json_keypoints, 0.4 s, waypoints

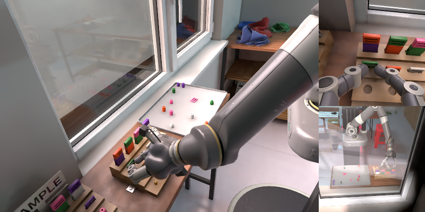R 551 360 68, 78 -7 -62, -5 -100 4, 9, tips 0 -19 175, 30 115 165, 0 14 178, -30 115 165. Camera 271 692 552, 40 -72 -56, -90 -44 -8
{"arm": {"points": [456.5, 368.2, 142.2, 551.3, 374.7, 67.5, 549.7, 345.9, 68.6], "thumb": [0.0, -18.5, 175.4], "index": [30.3, 115.0, 164.5], "middle": [0.0, 13.7, 178.0], "ring": [-30.3, 114.6, 164.9]}}

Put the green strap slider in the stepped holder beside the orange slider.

{"arm": {"points": [456.5, 368.6, 140.4, 551.1, 370.7, 65.9, 550.0, 350.8, 66.6], "thumb": [0.0, -16.9, 174.7], "index": [30.3, 115.6, 164.4], "middle": [0.0, 11.2, 176.7], "ring": [-30.3, 114.7, 164.8]}}
